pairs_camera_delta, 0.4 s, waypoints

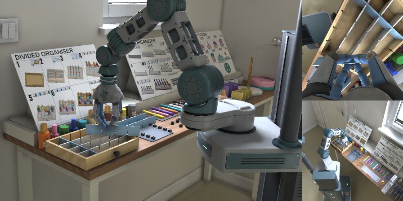R -161 89 1457, -5 96 29, -66 -25 71, 16, tips 0 -18 157, 18 0 157, 0 18 157, -18 0 158. Base. Camera 589, 5 -96 -29

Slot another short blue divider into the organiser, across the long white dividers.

position x=+5 y=-1 z=+0 rotation rx=+0.0 ry=+0.1 rz=-0.1 grip=-1 thumb thumb_x=+0 thumb_y=+1 thumb_z=+0 index index_x=+0 index_y=+0 index_z=+0 middle middle_x=+0 middle_y=+0 middle_z=+0 ring ring_x=+0 ring_y=+0 ring_z=+0 | base forward=+0 left=+0 turn_left=+0.0
